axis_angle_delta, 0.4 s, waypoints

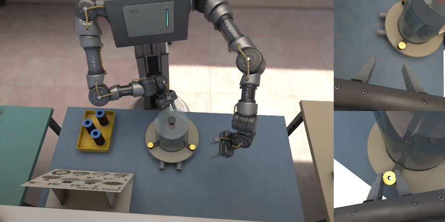R 350 72 84, 48 31 -82, 54 -84 0, 26. L 632 220 184, -14 -48 -86, -96 28 0, 60. Base. Camera 1050 -32 1319, -50 5 -86, 13 99 -2

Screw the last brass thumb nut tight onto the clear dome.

right position: 0.0 0.0 -1.0; gripper: 4.1
left position: 0.0 0.0 0.0
base: 0.0 0.0 0.0
